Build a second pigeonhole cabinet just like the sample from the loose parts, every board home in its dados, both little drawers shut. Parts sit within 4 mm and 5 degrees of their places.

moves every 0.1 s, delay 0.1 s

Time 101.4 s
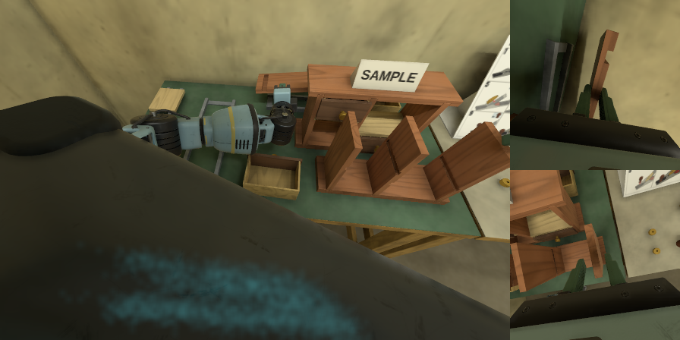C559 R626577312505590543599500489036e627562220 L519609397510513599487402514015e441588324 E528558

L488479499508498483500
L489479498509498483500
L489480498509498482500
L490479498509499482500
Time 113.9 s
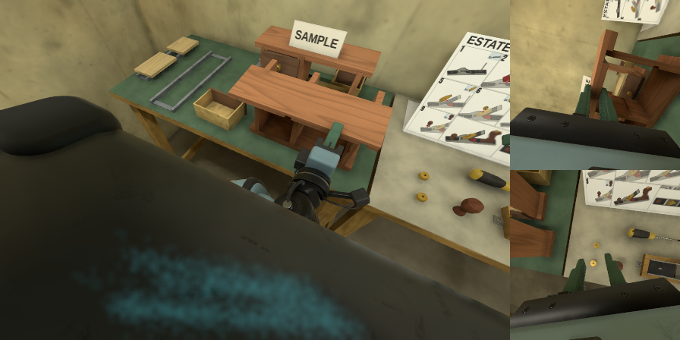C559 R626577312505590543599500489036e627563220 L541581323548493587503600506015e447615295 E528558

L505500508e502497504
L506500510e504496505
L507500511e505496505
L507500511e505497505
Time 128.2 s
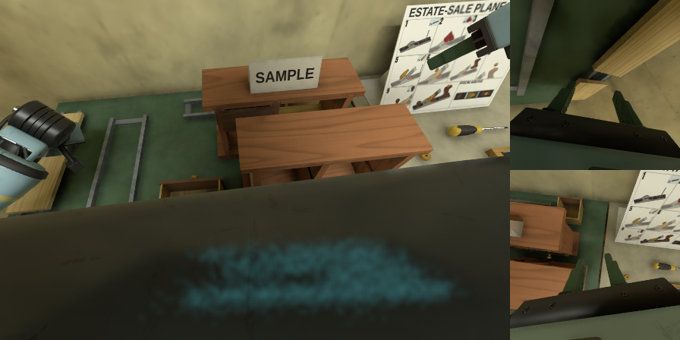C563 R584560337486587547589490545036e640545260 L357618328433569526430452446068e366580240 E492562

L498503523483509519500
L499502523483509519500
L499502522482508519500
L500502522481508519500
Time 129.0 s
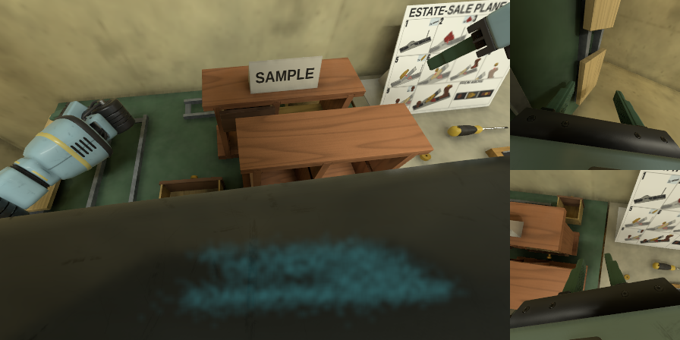C563 R584560337486587547589490545036e640545260 L356620346408535517465407500071e382582265 E492562

L501500504496502504500
hold
hold
hold
hold
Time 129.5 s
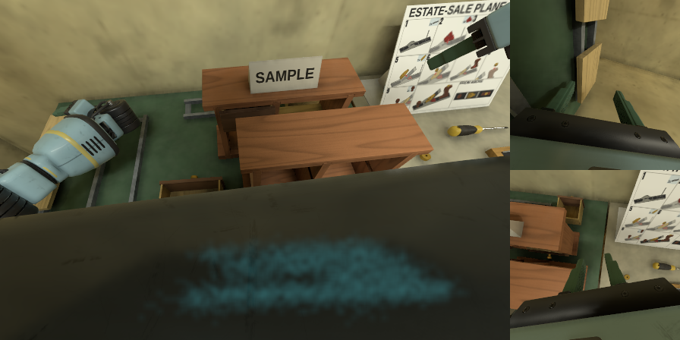C563 R584560337486587547589490545036e640545260 L356619348407531518470405506071e385582268 E492562

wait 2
L493506502
L486511504500501500500
L484511504
L485507503
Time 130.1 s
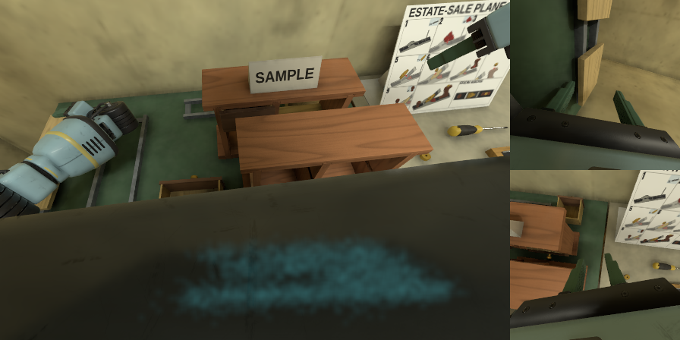C563 R584560337486587547589490545036e640545260 L353622349407531518470405506071e386583268 E492562

L487503503
L489502502
L492502501
L495501500500500501500
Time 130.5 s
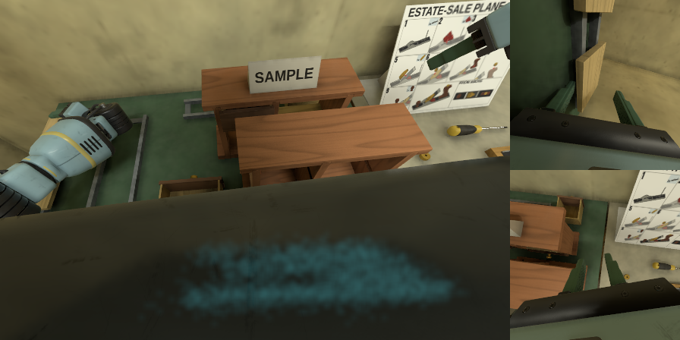C563 R584560337486587547589490545036e639545261 L348623350407531518470405506071e385583268 E492562

L497498499500500503500
L499494499501500506500
L501492500502500507500
L503493501502500507500
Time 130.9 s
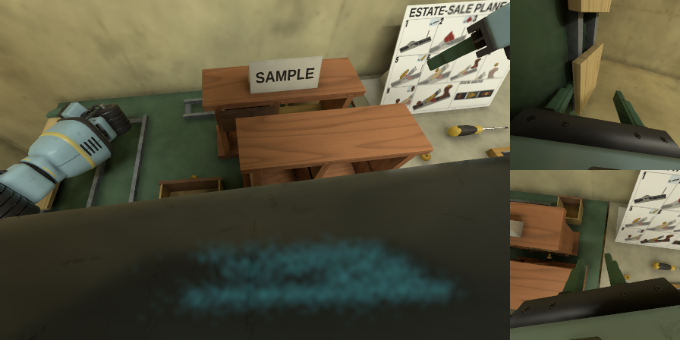C563 R584560337486587547589490545036e640545260 L348622349406527518473404506071e386583268 E492563

hold
L501499500
hold
L500500500500500500460
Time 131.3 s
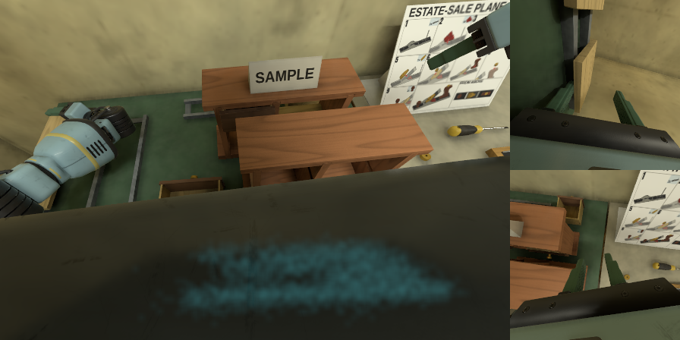C563 R584560337486587547589490545036e640545260 L348621350404521519479402504071e387583269 E492562

L500500500500500500460e498497502
L500500500500500500460
L500500500500500500460
L500500500500500500465
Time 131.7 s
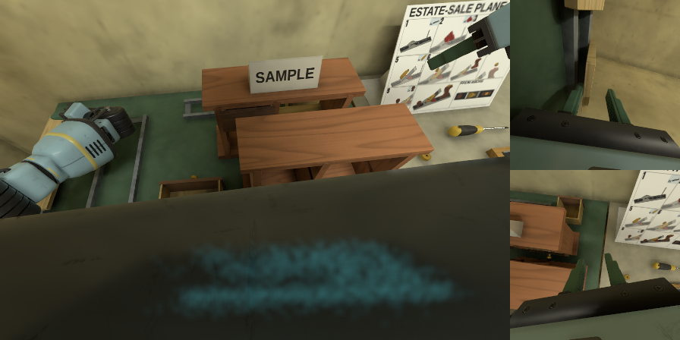C563 R584560337486587547589490545036e640545260 L348620349404521519479402504034e386582269 E492563

L500500500
hold
hold
L501493500
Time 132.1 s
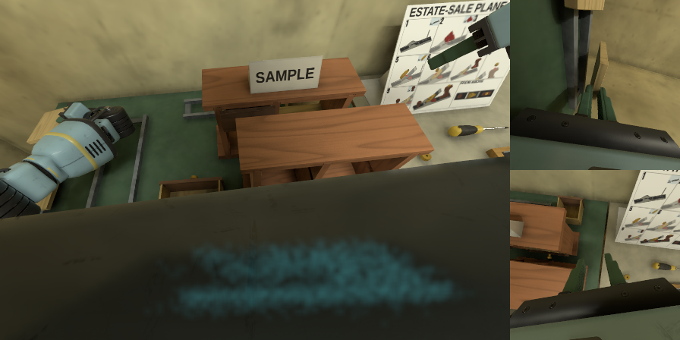C563 R584560337486587547589490545036e640545260 L348621349404521519479402504011e386582269 E492562

L503482499
L504475498
L505474499
L503480499
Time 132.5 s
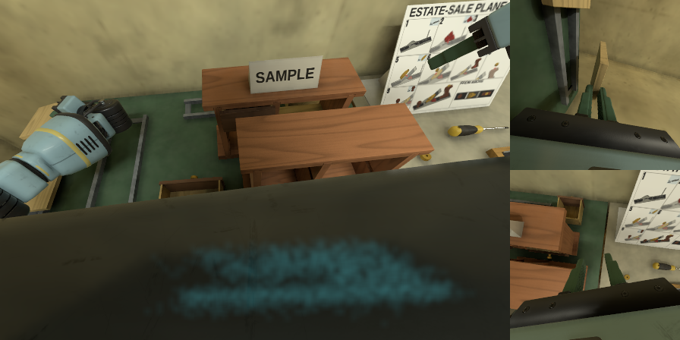C563 R584560337486587547589490545036e640545260 L350613349404521519479402504011e383580268 E492562

hold
hold
L500500500500500501500
hold
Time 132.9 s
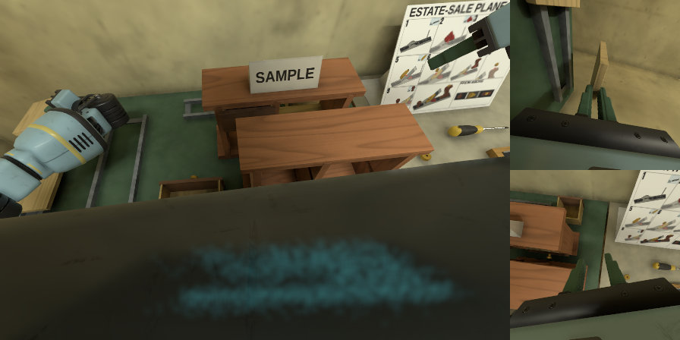C563 R584560337486587547589490545036e640545260 L350609349404521519479402504011e382578267 E492562

hold
B496499500
B486496500
B472493500
B459490500
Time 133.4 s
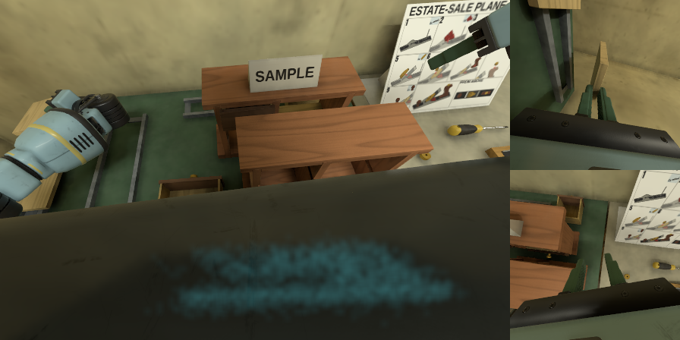C563 R584560337486587547589490545036e640545259 L350610349404521519480402505011e383578266 E492563

B449487500
B444486500
B443486500
B447486499
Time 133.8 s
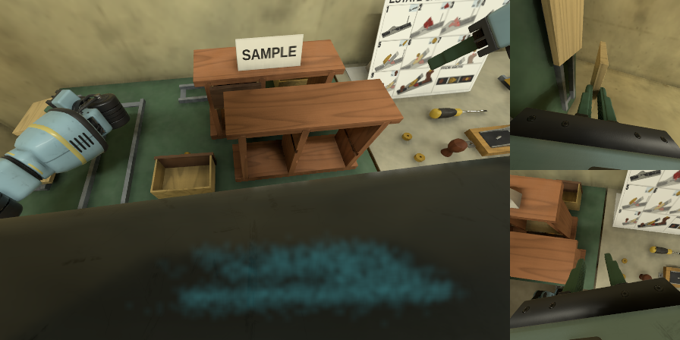C563 R584560337486587547589490545036e640545260 L350609349404521519480402504011e382578268 E492562

B454488499
B466492500
B479495500
hold
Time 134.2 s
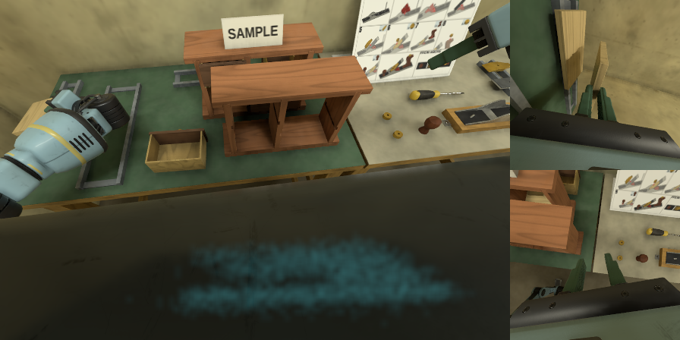C563 R584560337486587548589490545036e639545261 L350609349404520519480402504011e381578269 E492562

hold
hold
hold
hold
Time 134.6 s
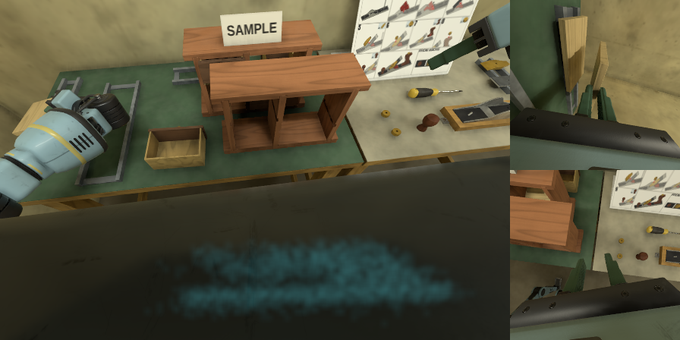C563 R584560337486587547589490545036e640545260 L350610349404521519480402504011e382578267 E492563

hold
hold
hold
L506500493501504499500
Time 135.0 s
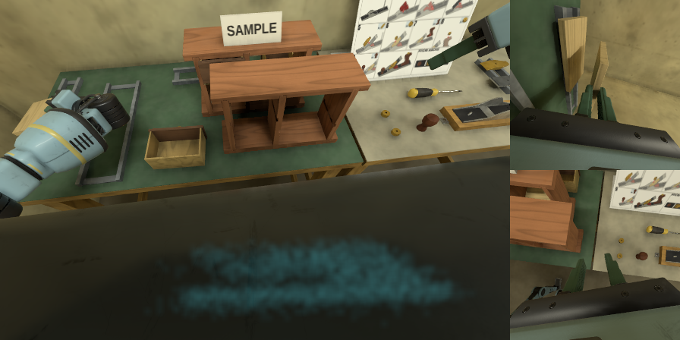C563 R584560337486587547589490545036e640545260 L350609349404521519480402504011e382578268 E492562

L513501485503509498500
L519502477504513497500
L523502472505516496500
L527502469505517496500
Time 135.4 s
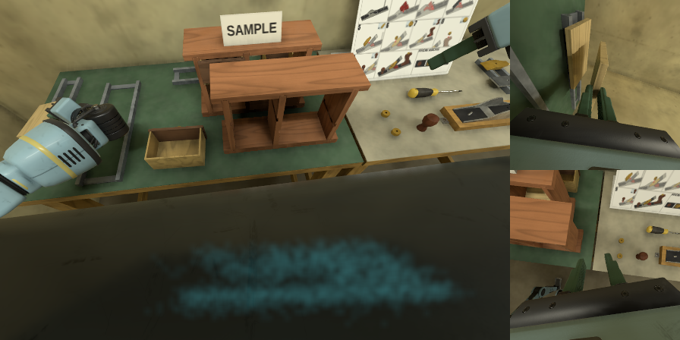C563 R584560337486587547589490545036e640545260 L355610343408523531477403503011e375579259 E492562

L530503469505517497500
L533504470506518497500
L536505469507518497500e484492470
L539505469507518498500
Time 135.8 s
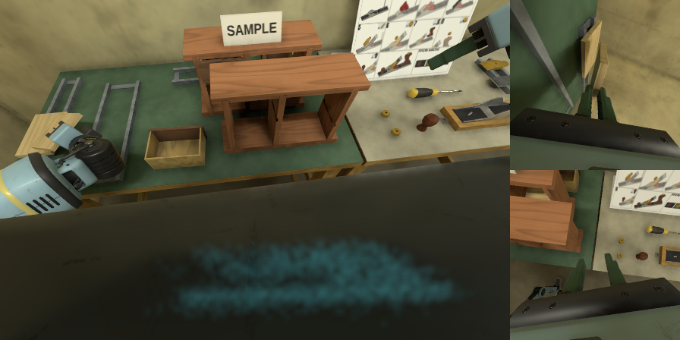C563 R584560337486587547589490545036e640545260 L368611330421525556472404502011e365577243 E492562

L542505471508517498500
L545505473508517499500
L548505475509517500500
L551504477510517501500
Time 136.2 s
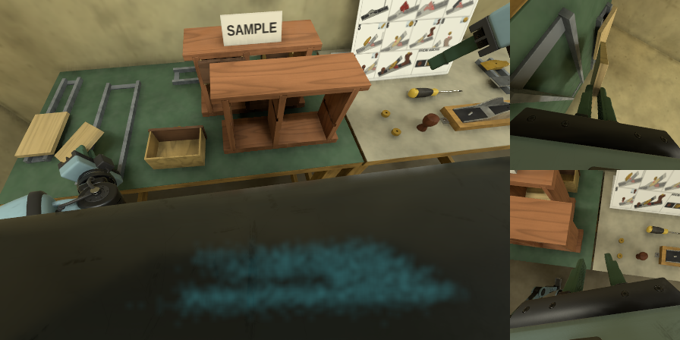C563 R584560337486587547589490545036e640545260 L386613317439520576469405500011e362576233 E492562

L553502480511516503500e509517498
L555499481511515504500e513521503
L555497483512514505500e516524505
L555495485511514506500e518525506
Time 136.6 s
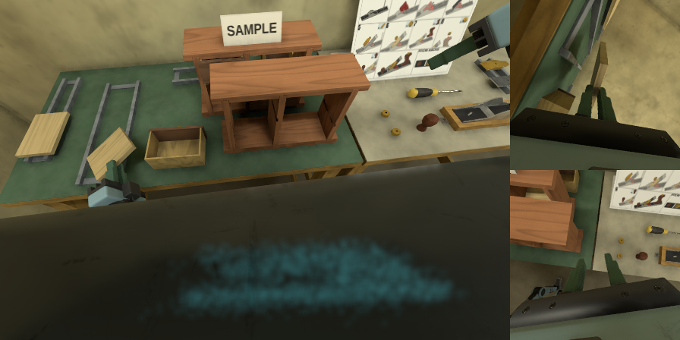C563 R584560337486587548589490545036e640545260 L409614308459505591471405492011e366583231 E492562

L557492486511513507500e520525508
L556492487510512508500e522524510
L557492489509512509500e524523512
L557493492508512509500e525521513
